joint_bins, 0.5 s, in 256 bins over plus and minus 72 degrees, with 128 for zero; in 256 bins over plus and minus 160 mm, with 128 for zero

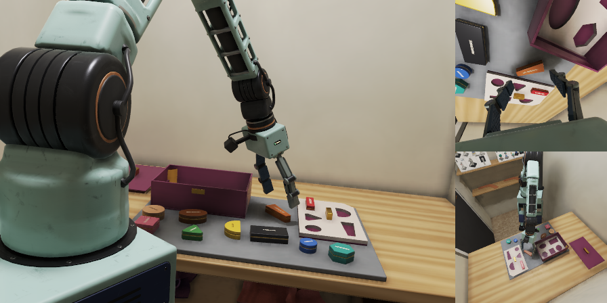R joints -30 43 -20 100 -1 20 39, 625 98 75, 37 -13 -92, 34 94 0, 92. Torso joints 380. Camera -179 -395 397, 75 62 -24, 65 -76 7

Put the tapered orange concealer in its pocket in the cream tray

129 133 129 128 129 123 129 170 128
